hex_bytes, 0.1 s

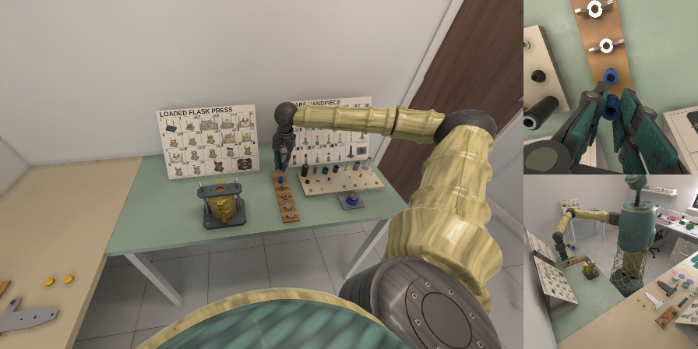R 86 585 666, 0 100 0, -93 0 37, 18. Base. Head -33 44. Camera 1459, 0 70 72, 100 0 0

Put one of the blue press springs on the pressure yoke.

89F8747498187F27B2FFF800800800800800
